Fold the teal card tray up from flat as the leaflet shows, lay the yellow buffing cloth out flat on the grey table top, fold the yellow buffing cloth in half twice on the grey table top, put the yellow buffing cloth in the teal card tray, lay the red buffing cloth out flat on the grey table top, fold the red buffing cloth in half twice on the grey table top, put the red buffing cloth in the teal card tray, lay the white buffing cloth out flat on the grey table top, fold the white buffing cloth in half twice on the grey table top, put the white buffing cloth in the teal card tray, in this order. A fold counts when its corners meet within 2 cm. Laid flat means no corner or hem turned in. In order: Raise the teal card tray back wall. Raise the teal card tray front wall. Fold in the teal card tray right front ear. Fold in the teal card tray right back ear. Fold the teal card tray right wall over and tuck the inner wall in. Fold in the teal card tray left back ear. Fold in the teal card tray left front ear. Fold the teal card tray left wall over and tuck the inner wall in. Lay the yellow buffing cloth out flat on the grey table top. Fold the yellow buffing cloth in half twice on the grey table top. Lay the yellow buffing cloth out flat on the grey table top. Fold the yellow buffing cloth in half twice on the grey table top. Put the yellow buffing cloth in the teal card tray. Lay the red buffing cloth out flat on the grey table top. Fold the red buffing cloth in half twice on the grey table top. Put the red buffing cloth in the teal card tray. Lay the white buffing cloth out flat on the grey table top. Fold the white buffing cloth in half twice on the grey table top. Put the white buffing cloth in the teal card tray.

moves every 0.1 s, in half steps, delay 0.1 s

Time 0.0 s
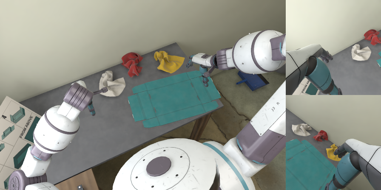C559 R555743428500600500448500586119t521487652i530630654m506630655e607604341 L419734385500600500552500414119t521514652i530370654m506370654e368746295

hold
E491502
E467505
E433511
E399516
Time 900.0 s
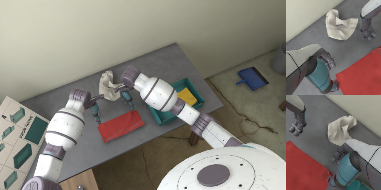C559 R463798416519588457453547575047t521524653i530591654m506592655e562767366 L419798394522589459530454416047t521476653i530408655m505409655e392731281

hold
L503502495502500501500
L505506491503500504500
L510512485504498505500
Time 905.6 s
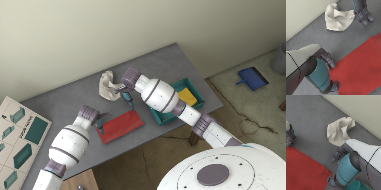C559 R463798416516592463453540579045t521525653i530591654m506591655e565769364 L422808382514594469537466414047t521476653i530408655m505409655e388736267

R507504495526504512500t500502500i500499500m500499500
R506504494526504512500t500500501m500499500 Li499499500
R506506494526504512500t500502500
R506504494526504512500t501506499i500497500m500497499e545516479
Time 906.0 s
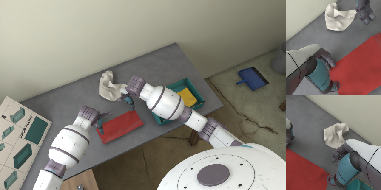C559 R464799415508597479453523585043t521526654i530590654m506590655e572773360 L422809382513594469537466414047t521476653i529408654m505409655e388736267

R506504494526502512500t500501500i500501500m500499500 Li500500501
R506504494526502512500i500500501m500499500
R505508491526504512500i500499500
R504506493526504512500t499500500i500499500m500499500
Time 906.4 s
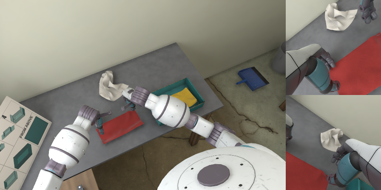C559 R465800415499600497453502588041t521528653i530590655m506589654e581776356 L422808382513594469538466414047t521476653i529408655m505409655e388736267

R504504493526504512500t500501500i500498500 Li501499500
R505506496526504512500m500499500
R505508496526504512500m500499500
R505514496526502512500i500499500
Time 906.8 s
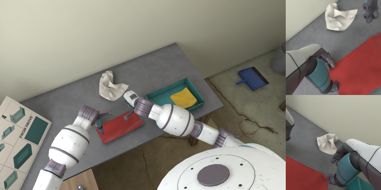C559 R466801415490598518457479588038t521529653i530587655m506587654e589781347 L422808382513594469538466414047t521476653i530408655m505409655e388736267

R502526501526502512500
R498536508524500511500e523514469
R495534513515500506500
R497524514
